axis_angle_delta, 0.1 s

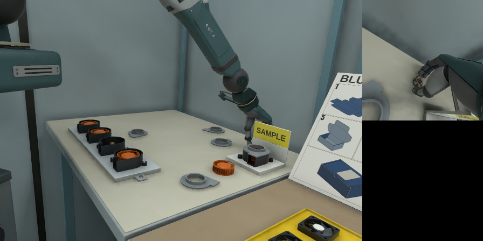R 511 -540 18, 0 0 -100, 63 -78 0, 37, tips 15 21 124, 24 72 126, 6 73 125. Base. Camera -354 -562 286, 92 31 -24, 33 -94 5

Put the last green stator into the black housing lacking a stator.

position: 0.0 0.0 0.0; rotation: 0.58 -0.59 0.57 0.2; gripper: 2.8; thumb: 0.0 0.5 0.0; index: 0.0 -0.6 0.0; middle: 0.0 -0.5 0.0
base: 0.0 0.0 0.0
